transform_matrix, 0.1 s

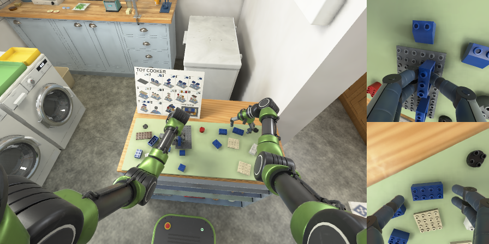R 664 -284 61, 0 0 -100, -32 -95 0, 82, tips 0 -50 145, 12 49 146, -12 49 147. L 556 72 39, 3 -26 -96, -11 96 -27, 0, tips 0 5 143, 12 -6 146, -12 -7 146. Base. Camera 106 5 902, 56 5 -83, 9 -100 0
right matrix: 0.948 -0.319 0.002 0.664 -0.319 -0.948 -0.001 -0.284 0.002 0.000 -1.000 0.061; gripper: 0.082; thumb: 0.000 -0.050 0.145; index: 0.012 0.049 0.146; middle: -0.012 0.049 0.147
left matrix: -0.994 -0.106 0.033 0.556 -0.111 0.958 -0.264 0.072 -0.004 -0.267 -0.964 0.039; gripper: 0.000; thumb: 0.000 0.005 0.143; index: 0.012 -0.006 0.146; middle: -0.012 -0.007 0.146
base: 0.000 0.000 0.000

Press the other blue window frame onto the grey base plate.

left matrix: -0.994 -0.106 0.032 0.556 -0.110 0.958 -0.264 0.072 -0.002 -0.266 -0.964 0.037; gripper: 0.005; thumb: 0.000 0.011 0.145; index: 0.012 -0.011 0.146; middle: -0.012 -0.011 0.147
